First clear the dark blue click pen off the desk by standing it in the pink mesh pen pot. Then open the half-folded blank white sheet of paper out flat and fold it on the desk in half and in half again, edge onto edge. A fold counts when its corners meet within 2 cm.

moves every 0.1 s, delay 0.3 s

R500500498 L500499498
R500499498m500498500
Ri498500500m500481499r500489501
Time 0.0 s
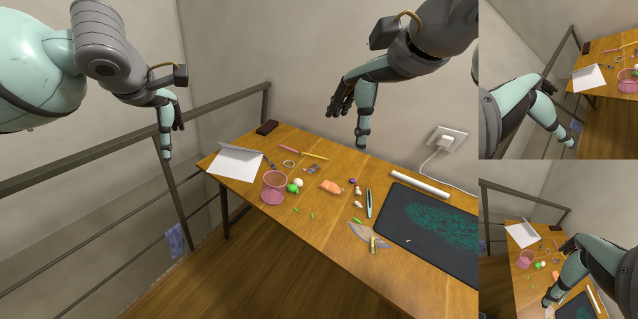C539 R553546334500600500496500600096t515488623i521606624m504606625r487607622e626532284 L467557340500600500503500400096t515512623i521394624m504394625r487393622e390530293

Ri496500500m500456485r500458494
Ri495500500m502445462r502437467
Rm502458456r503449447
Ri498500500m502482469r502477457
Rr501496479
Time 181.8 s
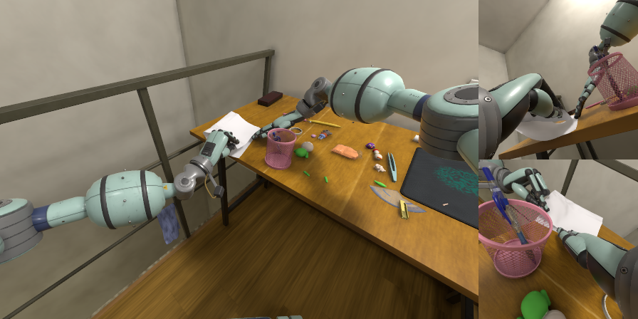C539 R538597388498598479409507542029t555604574i527643597m505653602r483645597e587534313 L501585379552544574486589457000t509459625i517451625m506456565r490458557e400574295

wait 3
R502508495
R502509495
R502510494
R503511494
R503512494 L500501499499500500500
L501502499499500501500
Rm497486513 L501503498498500503500
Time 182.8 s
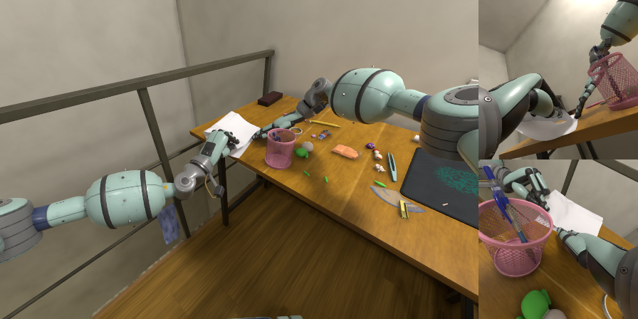C538 R538597388498598479409507542030t555604574i527643597m505654601r483645597e588534313 L501585379552543574486589457000t509459625i517451625m506456565r490458557e400574295

R502511494m497486514 L502504498498500504500
Rr499499500 L501505497498500505500e503493505
Rm497485514 L502505497498500505500
Rr499499501 L501505497497500505500
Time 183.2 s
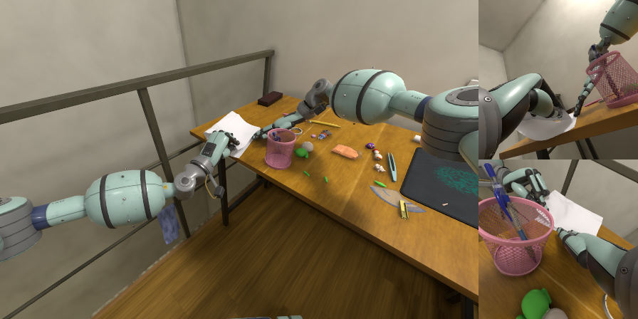C538 R539598388497598479409506542030t555604574i527643597m505654601r483645597e588534313 L501586379550547573483588455000t509459625i517451625m506455565r490458557e400573295

Rr499500500 L501506498
Rm497484515 L501506499499500502500
Rr500499502 L501507499
L500507499
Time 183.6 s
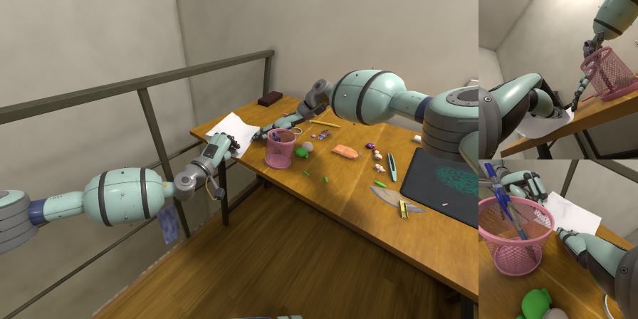C538 R538598388497598480409506542030t555604574i527643597m505654601r482645597e588534313 L501589378547552571478585453000t509458625i517451625m506456565r490458557e400570296

L500507499
Rm497484516r500499501 L500506500
Rr501500500 L501505500
Rm497483516r501500500
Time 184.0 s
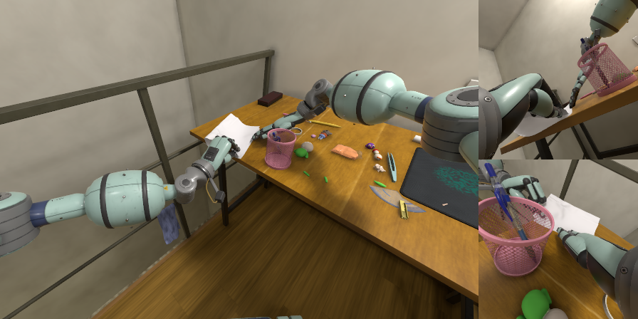C538 R538598388497598480409506542030t555604574i527643597m505654601r482645598e588534313 L501592378546552571477585452000t509458625i517451625m506455565r490458557e400572296

Rm497484515r500499501 Lt506487497i501510496
Rr500499500 L500504500i502510496
hold
Li502511496
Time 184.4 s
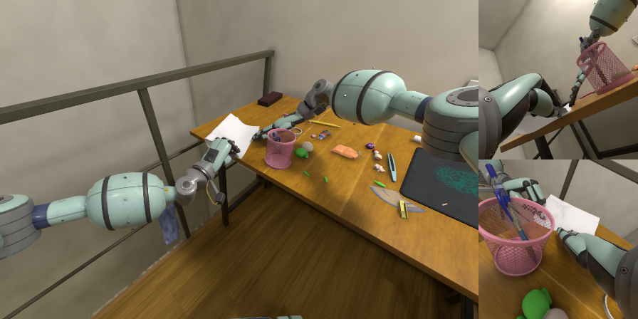C538 R538598388497598480409506542030t555604574i527643597m504654601r483645598e588534313 L501592378547552572477585453000t509457625i517450625m506455565r490458557e400573296

Rr500501500
hold
hold
R503510495
R503508495
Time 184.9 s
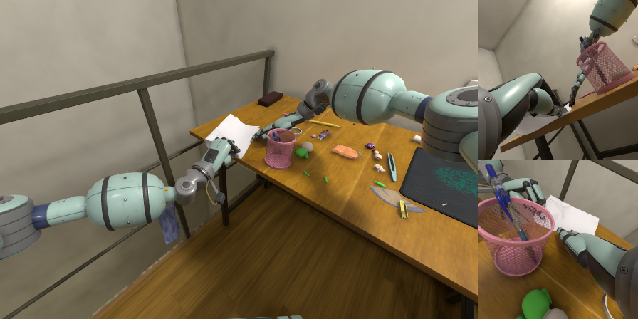C538 R538598388497598480409506542030t555604574i527643597m504654601r482645597e588534313 L501592378547552572477585453000t509456625i517449625m506455565r490458557e400573296

R503504495
R503501495496500493500m497484514
R503497495496500494500
R503495496m498485512
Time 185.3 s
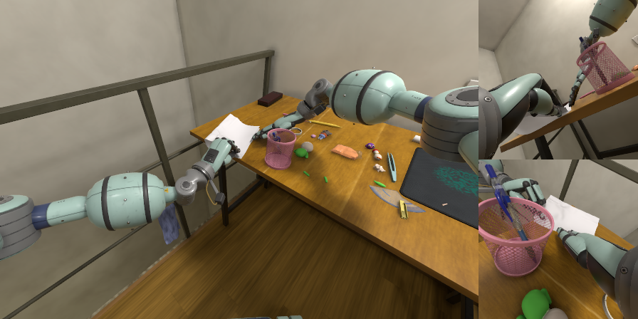C538 R539598388497598479409506542029t555604574i527643597m504654602r482645597e588534313 L501592378547552572477585453000t509456625i517449625m506455565r490458557e400573295

R504494496497499495500
R504493497498499495500m499489508
R506490497498499495500m499493506
R507488497498498495500m499499501
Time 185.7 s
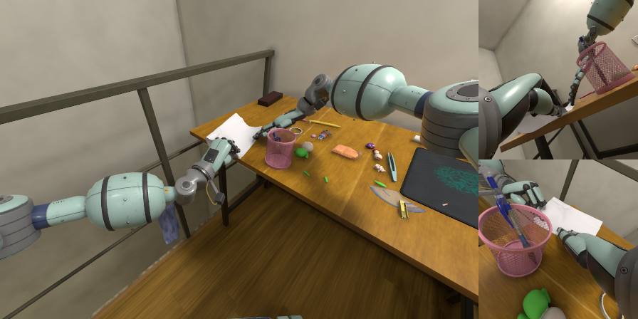C538 R539595388500597477409510541025t555604574i527643597m503645610r482645598e586532313 L501592377547552572477585453000t509456625i517449625m506455565r490458557e400573295

R507486497499498495500m500505497
R505484497500498496500m501511491
R503480496501500497500m502510491
R500478496502501498500m502510491 L500503500499501501500
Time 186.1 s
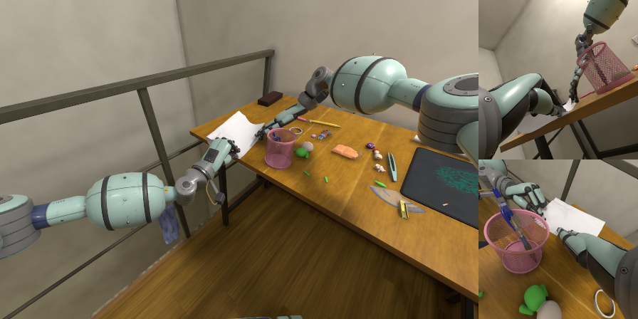C539 R542591387507597475409516538022t555604574i527643597m502638615r483645598e584529313 L501592377547552572477585453000t509456625i517449625m506455565r490458557e400573295

R496477497503503498500m501506494 L500503500499503501500
R491479498504503499500 L500504500499505500500
R484483499504505499500 L500504500499506500500
R479488502504506500500 L499504500499506500500e502501501
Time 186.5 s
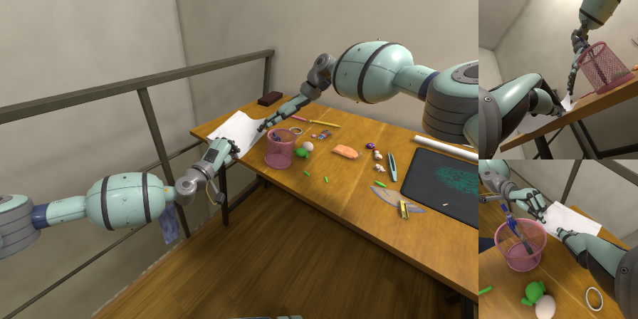C539 R543582387510597477410519539028t555604574i527643597m504652604r483645598e585523312 L501592377547553571476585453000t509456625i517449625m506455565r490458557e399572295

R474492504503506500500 L499503500500506500500e502503500
R472494504503506500500 L499503500500507500500
R472496505503506500500 L499503500499507500500
R474499505502506500500 L500503499499506500500
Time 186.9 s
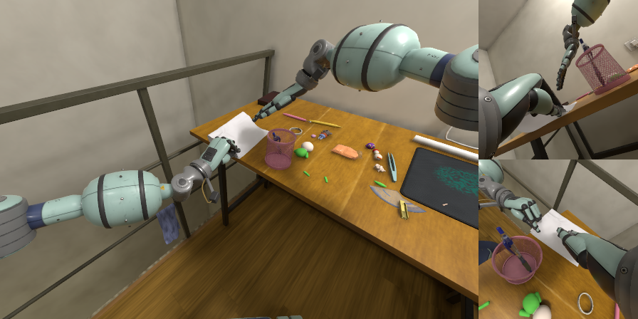C538 R535576389510598481413517546029t555604574i527643597m504653602r483645598e582519311 L501592378553552567473585455000t509456625i517449625m506455565r490458557e398571294

R476503506501505500500 L500503499499506500500
R478505505501504500500 L500503499499506500500
R484504503 L500503499500505501500
R490502501500502500500 L500503498500503501500
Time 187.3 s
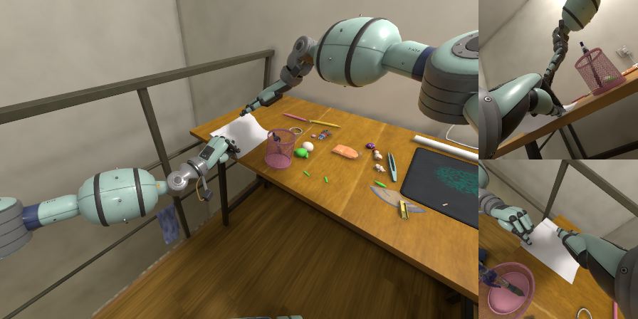C539 R524575392508598483418516554029t555604574i527643597m504653602r483645598e574518313 L501592377559552562469585458000t509456625i517450625m506455565r490458557e397573293

hold
R499501497 L500503498499501500500
hold
hold
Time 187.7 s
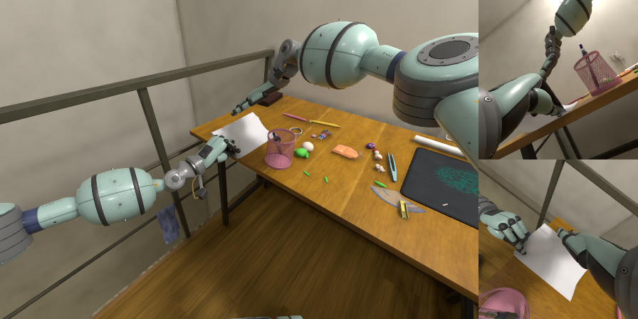C539 R518576394508598483419516557029t555604574i527643597m504653602r483645598e569520314 L501592377562552559466585460000t509456625i517450625m506455565r490458557e397575292

hold
hold
hold
R501500498
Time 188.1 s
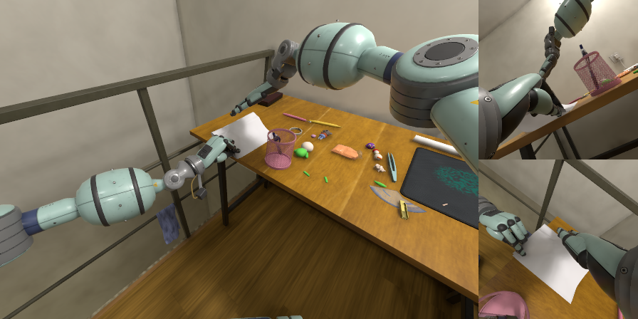C539 R518577394508598483420516557029t555604574i527643597m504653602r483645598e569520314 L501592377563552558466585460000t509456625i517450625m506455565r490458557e397575292

hold
R500500498
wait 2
R500502495
R499503492500499500500
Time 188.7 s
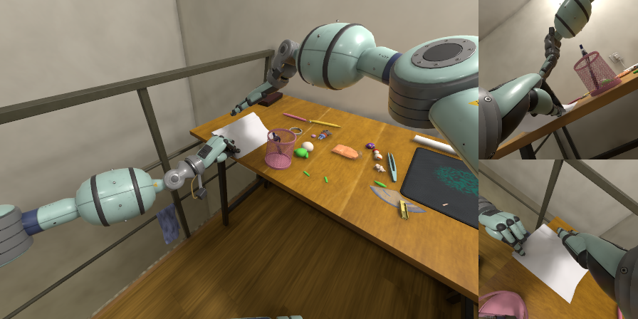C539 R518577395508598483420516557029t555604574i527643597m504653602r483645598e568520315 L501592377563552558466585460000t509456625i517450625m506455565r490458557e397575292

R497506489
R496508488500499501500e495506502
R496510488e495507503
R495510489
